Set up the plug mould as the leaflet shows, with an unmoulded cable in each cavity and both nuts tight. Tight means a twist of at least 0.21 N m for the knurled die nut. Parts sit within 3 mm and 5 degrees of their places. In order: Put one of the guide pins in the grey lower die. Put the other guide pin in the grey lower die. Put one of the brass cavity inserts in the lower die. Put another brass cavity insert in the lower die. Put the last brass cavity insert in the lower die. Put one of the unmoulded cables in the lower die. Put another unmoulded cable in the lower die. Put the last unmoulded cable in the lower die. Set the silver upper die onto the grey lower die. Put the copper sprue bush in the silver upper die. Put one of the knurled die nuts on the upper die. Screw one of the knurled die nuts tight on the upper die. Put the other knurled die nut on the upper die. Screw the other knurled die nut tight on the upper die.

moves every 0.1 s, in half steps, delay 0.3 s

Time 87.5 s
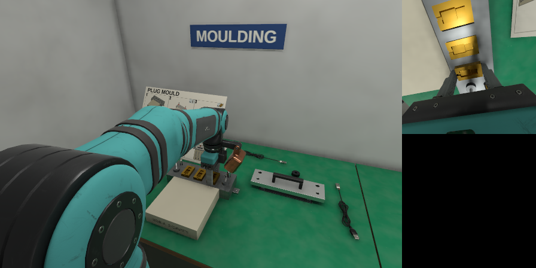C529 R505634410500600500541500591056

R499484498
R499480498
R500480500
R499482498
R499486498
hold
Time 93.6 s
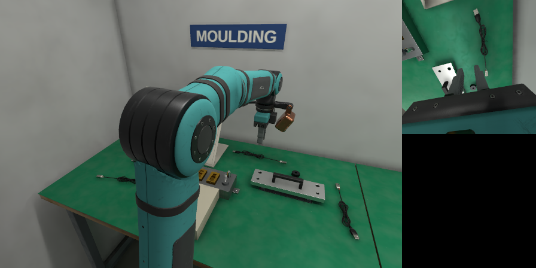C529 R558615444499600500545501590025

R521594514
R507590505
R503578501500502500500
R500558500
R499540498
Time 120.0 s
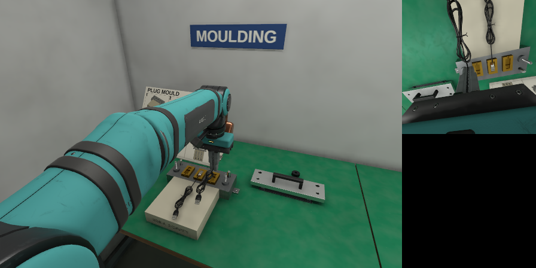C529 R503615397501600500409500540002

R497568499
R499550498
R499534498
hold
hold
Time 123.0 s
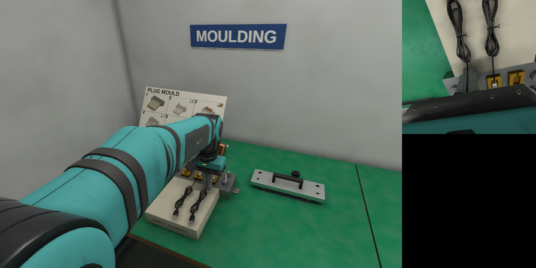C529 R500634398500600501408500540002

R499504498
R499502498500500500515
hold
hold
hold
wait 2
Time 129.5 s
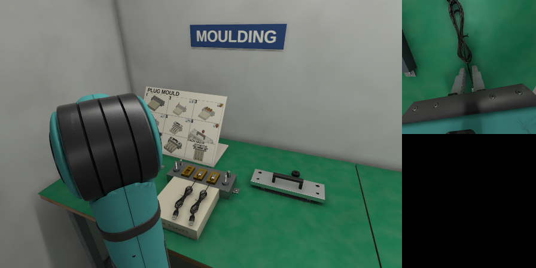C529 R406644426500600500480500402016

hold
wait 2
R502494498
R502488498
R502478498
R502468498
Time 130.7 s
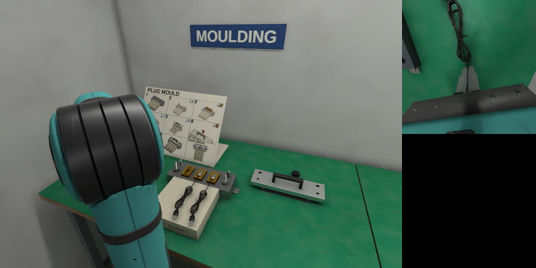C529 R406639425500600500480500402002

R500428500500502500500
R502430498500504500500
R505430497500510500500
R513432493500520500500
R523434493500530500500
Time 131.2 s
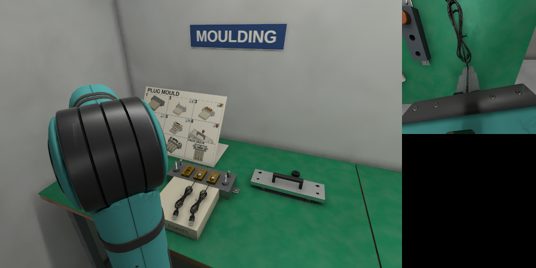C529 R405627426500600500479500402002

R534444489500538500500
R548456488500544500500
R556470484500544500500
R564482481500546500500
R567490482500546500500
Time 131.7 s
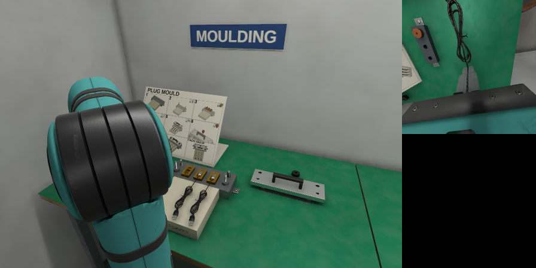C529 R409615425500600500464500407002

R568494481502546499500
R567498482502544499500
R568500481502544499500
R568498481500544500500
R568500481500546500500
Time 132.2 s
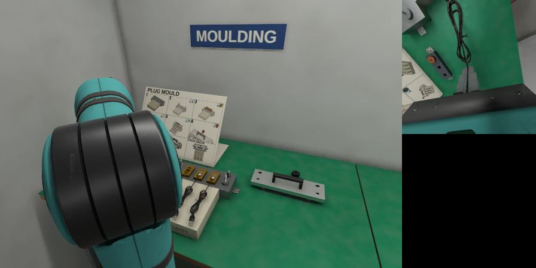C529 R422612421500600500435500424002

R569498482500546500500
R568496480501546498500
R567498482501546498500
R565498482499544497500
R567498481500544500500
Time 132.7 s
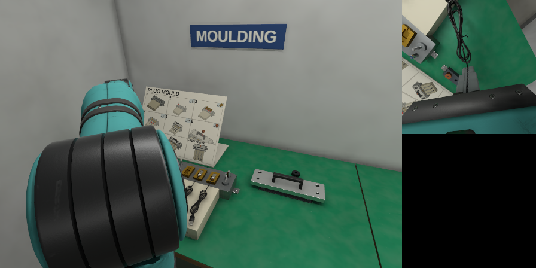C529 R434612418500600500417500445002

R567498483500544500500
R567498481500546500500
R567498482500546500500
R567498482501546498500
R567498482500544498500
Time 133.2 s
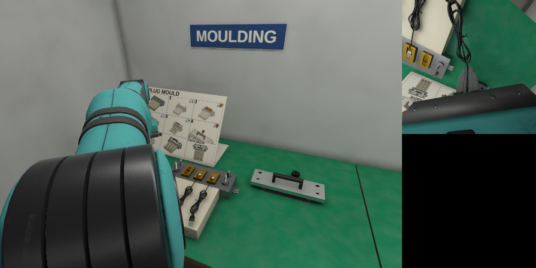C529 R446612415500600500404500472002

R567498482500544498500
R567498483500546500500
R566498483500546500500
R567498483500546500500
R564504482500544498500
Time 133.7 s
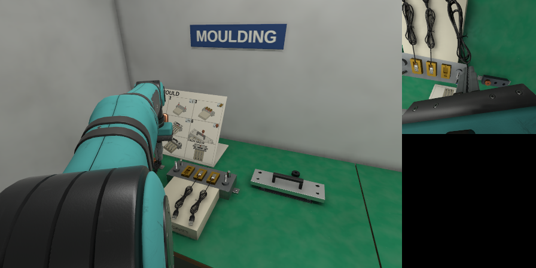C529 R459612412500600500400500502002

R562510483500544498500
R552524485500536498500
R542538487500528500500
R526552490
R515560494
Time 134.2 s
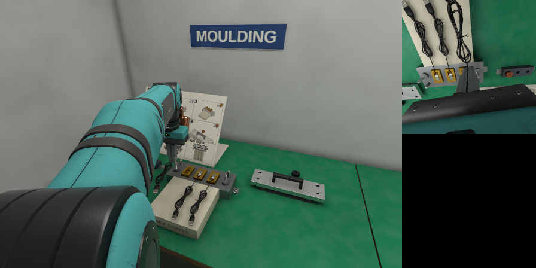C529 R472613409500600500405500532002

R507564495
R504562498
R501556497
R501546497
R501534497
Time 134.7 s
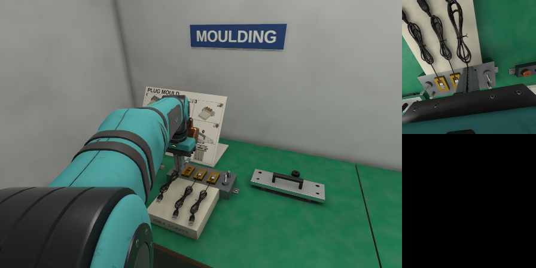C529 R476624408500600500408500540002

R501522497
R499512498
R499506498
hold
hold
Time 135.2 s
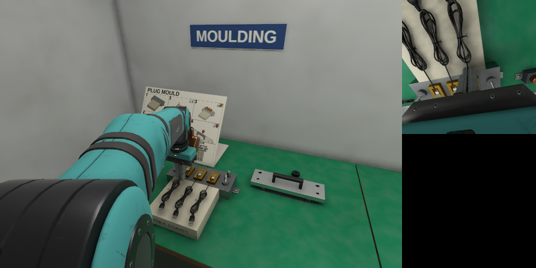C529 R476632408500600500408500540002

hold
hold
hold
R499498498
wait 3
R499500498
hold
R499502498
R499502498
R499504498
hold
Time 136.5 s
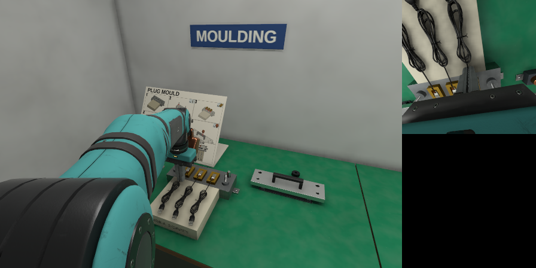C529 R476633408500600500408500540002

R499502498
hold
hold
hold
R499500498
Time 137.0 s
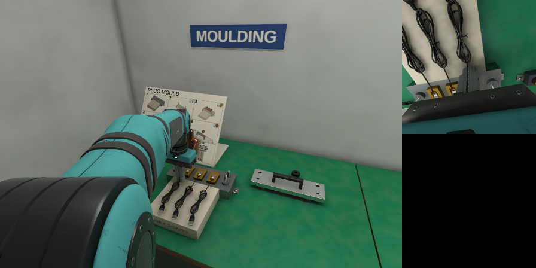C529 R476634408500600500409500540002

R499504498
R499506498
R499508498
hold
hold
R499506498
R499504498500500500514
R499502498
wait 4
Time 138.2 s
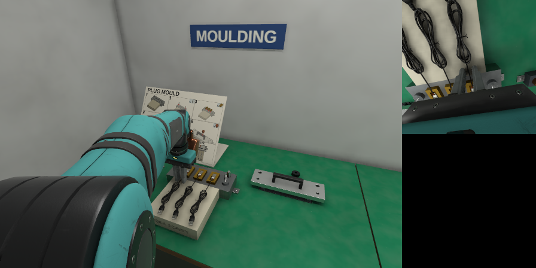C529 R476634408500600500409500540016

R501492497
R501484497
R501466497
R502450499
R502430499500502500500
R504416498500506500500
R512404497500518500500
R527406497500532500505
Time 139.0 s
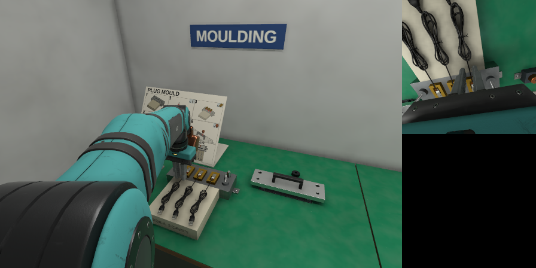C529 R476629408500600500409500540016

R551420496500542500500
R574440494500548500503
R592464493500550500500
R600480493499552498503
R605492492499552498500
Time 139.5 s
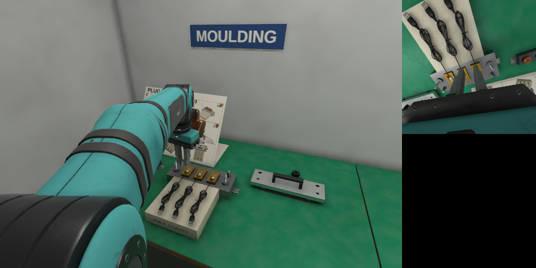C529 R481613408500600500416500555024

R606496494499550499503
R607498493500550500500
R607498492501550498503
R609500491500550497500
R608500491499550497504
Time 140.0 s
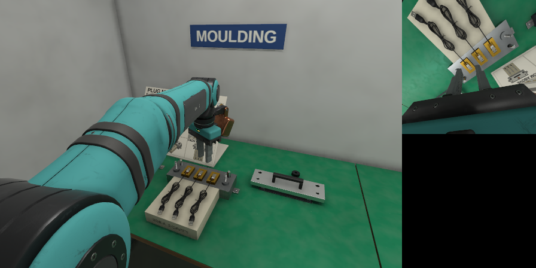C529 R500610407499600500440500580030

R608500491499550497500
R606500492501552498503
R607500492501552498500
R607500491500552500500
R608498492498550500500
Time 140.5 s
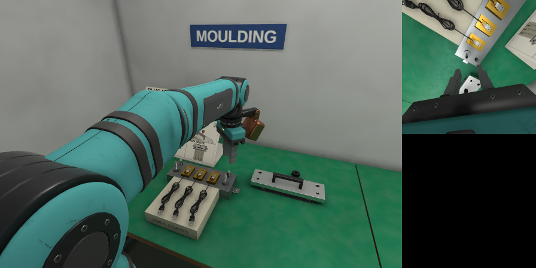C529 R523610405500600500473500596040

R608498493498550500500
R607500493498550498500
R608500492500550498500
R606500491500550498500
R606502492500550498500
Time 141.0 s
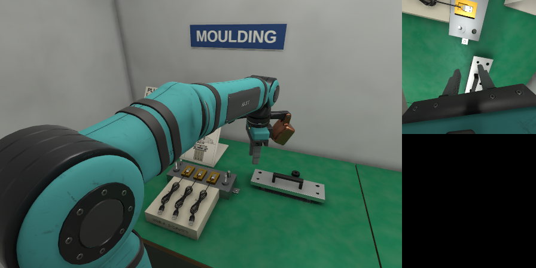C529 R543609404499600500506500600040

R600516492500544498500
R593532493499534498500
R574556494
R552576495
R528590495
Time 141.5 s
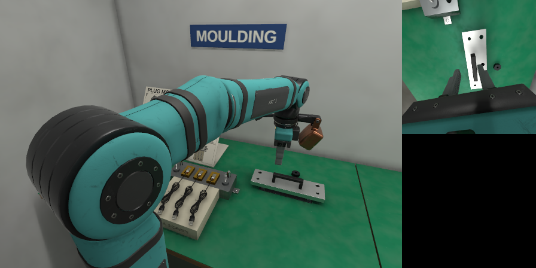C529 R562611403500600500535500594040

R514594496
R503588497
R499576498
R499556498
R497536499
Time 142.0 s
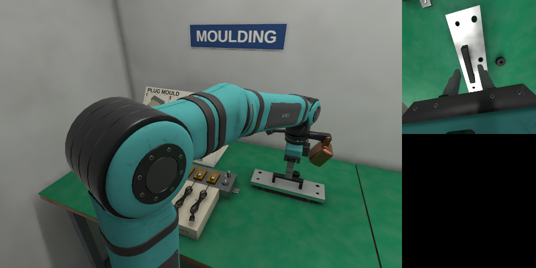C529 R570626403500600500540500592040

R499518498
hold
hold
hold
R497498499
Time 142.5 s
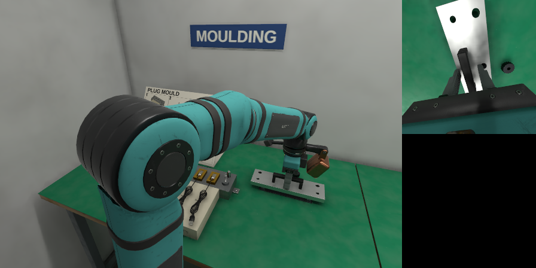C529 R570636403500600500540500592040

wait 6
R497498499500502500460
hold
hold
hold
hold
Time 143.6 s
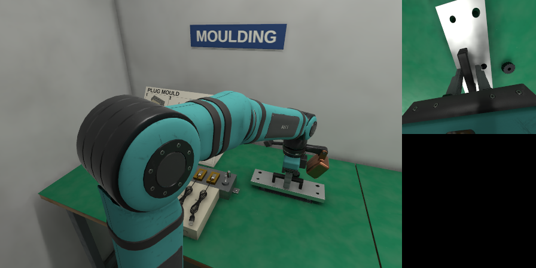C529 R570636403500600500541500591016

hold
R497496499
R497492499
R497488499
R497482497
R497476497
R498470496
R499466498
R499460498
R498462501
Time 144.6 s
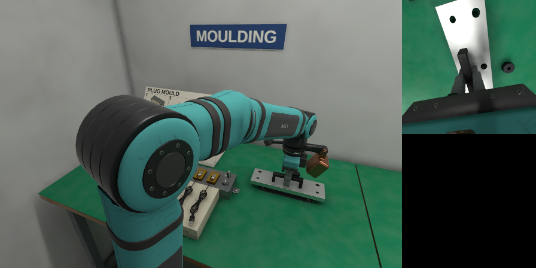C529 R570635402500600500541500591016

R497468499
R497476499
R499482498
hold
hold
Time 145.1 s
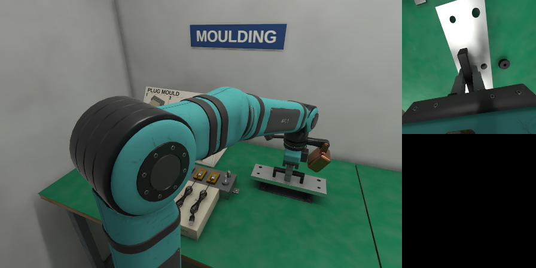C529 R570630402500600500541500591016

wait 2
R497488499
R497482499
R497470499
R497456499
R497442499
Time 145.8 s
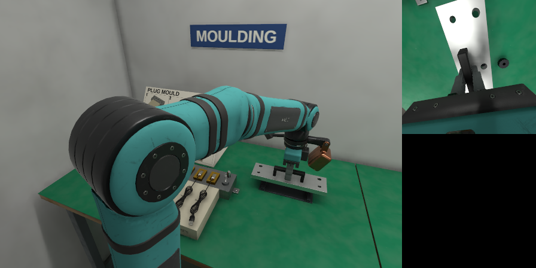C529 R570628402500600500541500591016

R497430499
R493424499
R485420500
R469428503
R452438506
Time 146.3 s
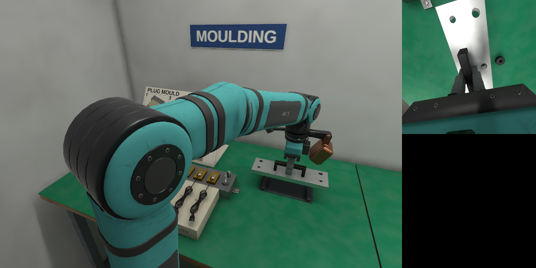C529 R570620403500600500541500591016

R438456508
R430472510
R424484510
R422488511
R421490509
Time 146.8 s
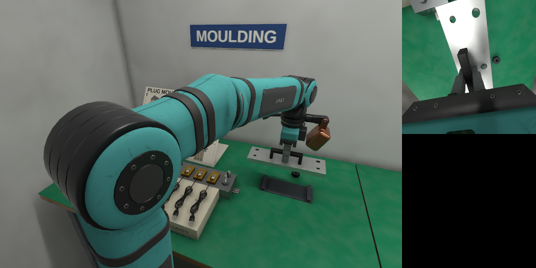C529 R564610403500600500541500591016

R422492511
R422492511
R422494511
R421494509
R421492509
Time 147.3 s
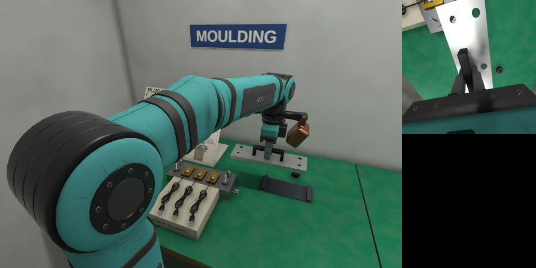C529 R550608406500600500541500591016

R419492510
R419494510
R421494509
R421492509
R421492509
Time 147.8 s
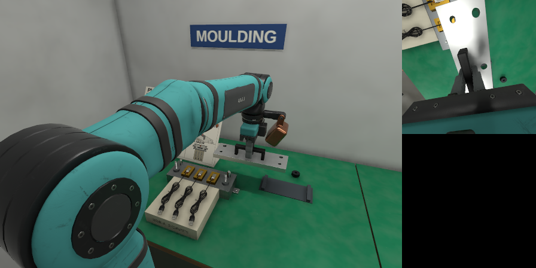C529 R535608408500600500541500591016

R422492511
R422494511
R422492511
R422492511
R422492511
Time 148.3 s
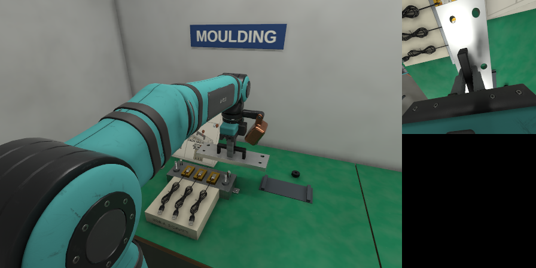C529 R520608410500600500541500591016

R423494513
R424498512
R431512512
R442526507
R459536506
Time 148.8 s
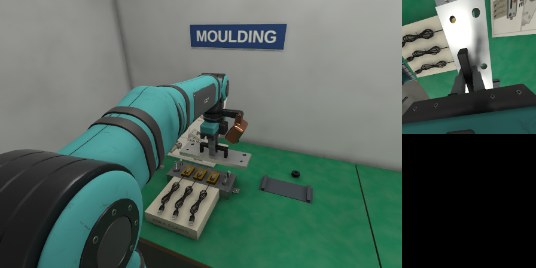C529 R505608413500600500541500591016

R477540502
R489532500
R496522500
hold
hold
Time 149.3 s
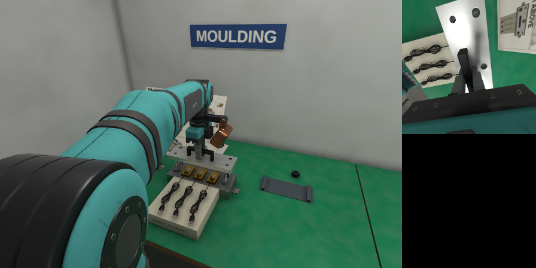C529 R494615415500600500541500591016

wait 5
R501494497
hold
hold
hold
hold
R499498498
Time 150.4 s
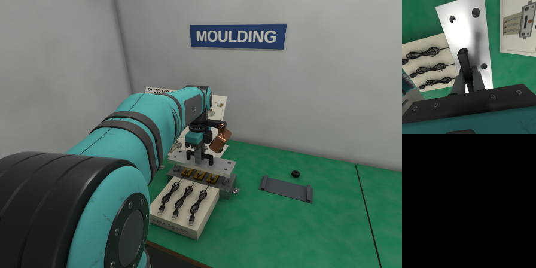C529 R494618415500600500541500591016

R499500498
R499504498
R501506497
R501508497
R501508497
R499508498
R499508498
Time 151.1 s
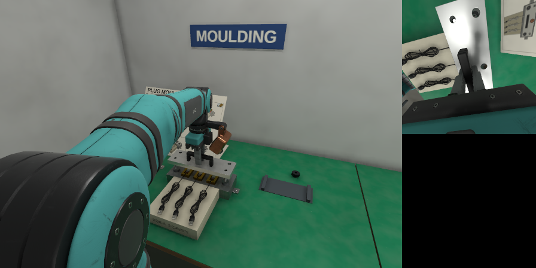C529 R494619415500600500541500591016

R500508500
R500508500
R500506500
R499504498
R499502498
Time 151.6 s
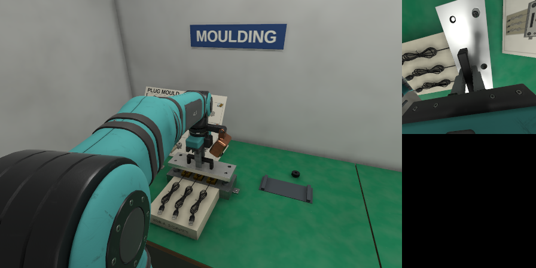C529 R494622415500600500541500591016

hold
hold
hold
hold
R499496498
